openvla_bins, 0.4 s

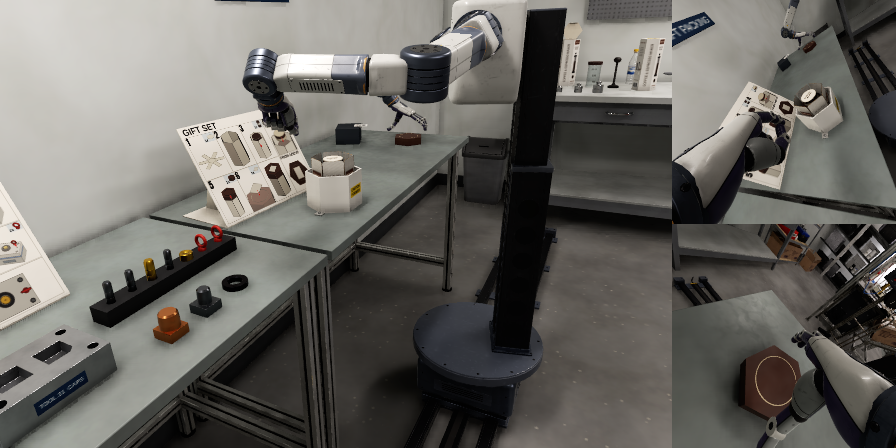R 319 -417 2139, 6 92 39, 98 1 -18, 96, tips 15 -33 109, 21 127 109, 4 128 110, -13 128 107, -30 122 86. L -117 -197 1147, 5 84 54, -5 54 -84, 0, tips 33 -78 94, 29 -109 121, 5 -40 64, -10 -38 59, -22 -37 55. Base. Camera 1327, -5 -92 -39

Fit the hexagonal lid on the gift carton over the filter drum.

129 148 136 128 128 128 255 128 128 128 128 128 128 128 128 128 128 128 128 128 128 128 128 128 128 128 128 128 0 128 128 128 128 128 128 128 128 128 128 128 128 128 128 128 128 128 128
